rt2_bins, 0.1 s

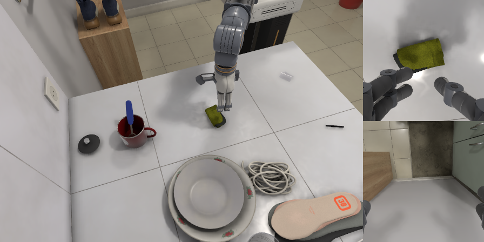R 668 46 257, 0 0 -100, 0 100 0, 126, tips 0 -75 146, 12 74 147, -12 74 147. L 365 621 81, -1 0 -100, -22 -97 0, 26, tips 0 22 145, 12 -21 147, -12 -21 147. Camera 599 1068 696, -12 -56 -82, -96 29 -6

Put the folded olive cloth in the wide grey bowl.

0 128 128 128 128 128 128 0 128 128 128 128 128 128 128 128 128 133 128 120 129 128 144 199 128 128 128 128 128 128 128 128 128
